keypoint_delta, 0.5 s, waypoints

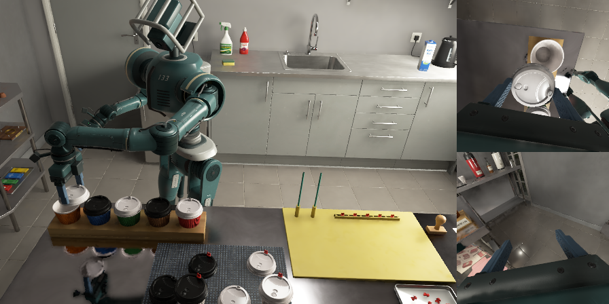R -667 814 1382, -58 43 -69, -77 -1 64, 89. L -480 714 911, 0 100 0, 15 0 99, 82. Base. Camera 898, 1 52 85, 100 -3 0

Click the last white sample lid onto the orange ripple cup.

R524493398558507496531511454 L457509532486499495513500509 B500500500
